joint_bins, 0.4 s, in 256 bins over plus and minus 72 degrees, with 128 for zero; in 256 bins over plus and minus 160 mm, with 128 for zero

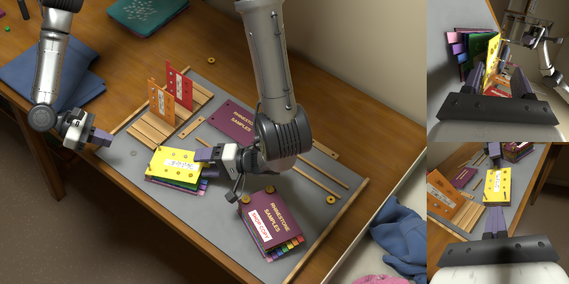R joints 26 5 -63 40 102 -79 54, 304 26 949, -63 68 -37, 74 68 0, 0. L joints 17 39 -124 71 -104 -66 57, 136 219 908, 60 -73 -33, 19 -27 94, 54. Torso joints 705. Base. Camera 651 893 2185, -37 -45 -81, -78 63 0

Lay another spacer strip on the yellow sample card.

128 128 128 128 128 128 128 0 119 139 129 144 143 135 117 81 128 128 128 128
